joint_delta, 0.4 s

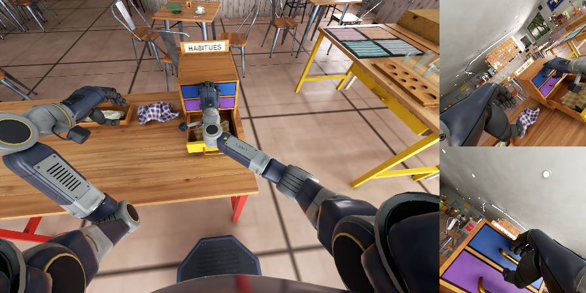R joints 7 42 -63 70 -58 -49 92, 696 -2 216, 85 0 -53, 53 0 85, 38, tips 15 20 124, 21 73 125, 4 73 125, -13 74 121, -27 76 109. L joints 22 34 8 119 42 -97 -23, 502 260 323, 46 -17 -87, -82 30 -50, 40, tips 15 -19 124, 21 -74 125, 4 -74 125, -12 -75 122, -28 -77 109. Torso joints 591. Base. Head -6 54. Camera 106 -6 662, 58 -6 -81, -10 -100 0

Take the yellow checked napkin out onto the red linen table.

R513484499549514486459501t500500500i500500500m500500500r500500500l500500500 L500500500500500500500501t500500500i500500500m500500500r500500500l500499500 B500500500
